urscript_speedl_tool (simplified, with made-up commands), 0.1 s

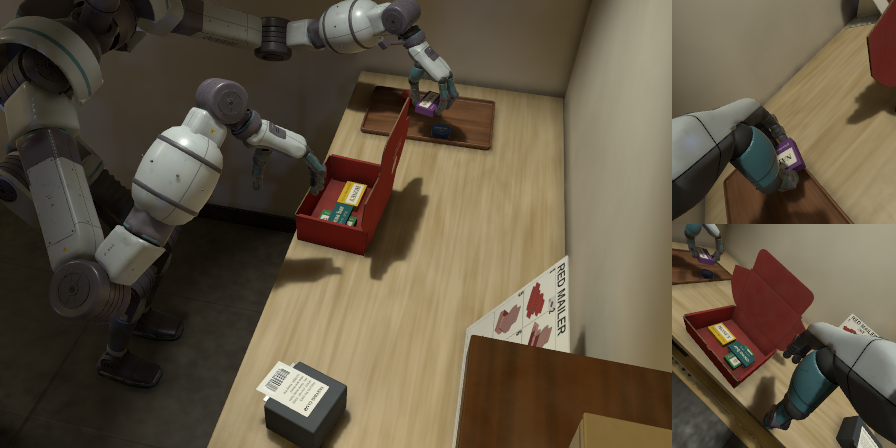R -89 949 1173, 0 100 0, 100 0 3, 101, tips 22 -2 154, 30 118 155, 6 119 155. L 278 1049 1656, 1 100 0, -85 1 52, 49, tips 22 -21 153, 30 -91 155, 6 -91 155. Base. Camera 1979, 1 67 74, 100 -2 0

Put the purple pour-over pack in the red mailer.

right: speedl(in_tool([0.000, 0.000, 0.000, 0.00, 0.00, 0.00]), a=5)
right: rq_move(39)
right: set_thumb([0.000, 0.000, 0.000])
right: set_index([0.000, 0.000, 0.000])
right: set_middle([0.000, 0.000, 0.000])
left: speedl(in_tool([0.247, 0.140, 0.001, -0.06, 0.00, -0.20]), a=5)
left: rq_move(181)
left: set_thumb([0.000, 0.000, 0.000])
left: set_index([0.000, 0.000, 0.000])
left: set_middle([0.000, 0.000, 0.000])
set_base([0.000, 0.000, 0.00])
